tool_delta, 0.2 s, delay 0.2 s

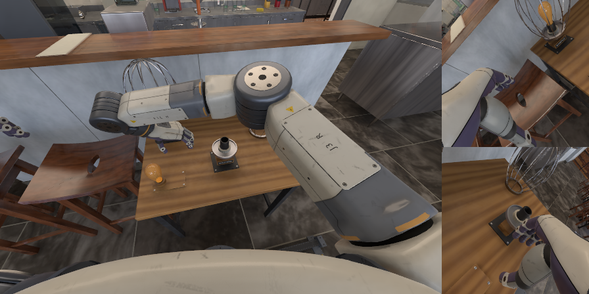R -158 401 331, 1 100 0, 86 -1 51, 65, tips 15 7 124, 21 86 125, 4 87 126, -13 86 121, -28 88 109. L -501 266 200, 0 100 0, 2 0 -100, 96, tips 15 12 123, 21 -106 124, 4 -106 125, -13 -107 122, -28 -104 102. Base. Head -1 51. Camera 603, 0 78 63, 100 0 0

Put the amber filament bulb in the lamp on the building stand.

R508449495501500432499t500500500i500500500m500500500r500500500l500500500 L500500500 B500500500
